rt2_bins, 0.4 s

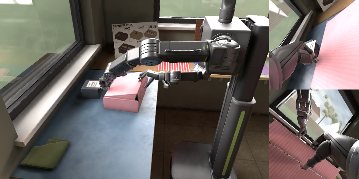R 457 -7 127, 74 -3 -67, 67 -3 74, 44, tips 8 -10 103, 18 46 106, 3 48 106, -10 45 102, -23 41 92. L 648 45 92, 6 -7 -100, -63 78 -9, 0, tips 11 -56 95, 17 -34 102, 3 -39 102, -10 -42 102, -23 -44 91. Base. Camera 295 1093 753, 15 -84 -52, -98 -17 -1

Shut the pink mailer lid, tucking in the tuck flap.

0 126 128 120 128 128 128 117 128 128 128 128 128 128 128 128 128 128 128 128 128 128 128 128 128 128 128 128 128 255 128 128 128 128 128 128 128 128 128 128 128 128 128 128 128 128 128 128
